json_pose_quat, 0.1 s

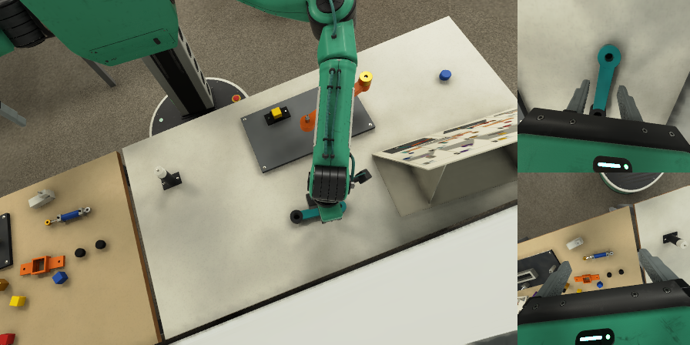R 399 -291 320, 0 0 -100, 0 100 0, 110. L 716 407 47, 0 0 -100, 100 -3 0, 45. Camera 899 310 891, -36 -5 -93, 23 96 -14
{"right": {"position": [0.399, -0.291, 0.320], "rotation": [0.001, 0.000, -1.000, 0.000], "gripper": 0.110}, "left": {"position": [0.716, 0.407, 0.047], "rotation": [0.002, 0.716, 0.698, 0.001], "gripper": 0.045}}

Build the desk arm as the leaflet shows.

{"left": {"position": [0.716, 0.407, 0.046], "rotation": [0.001, 0.716, 0.698, 0.001]}}
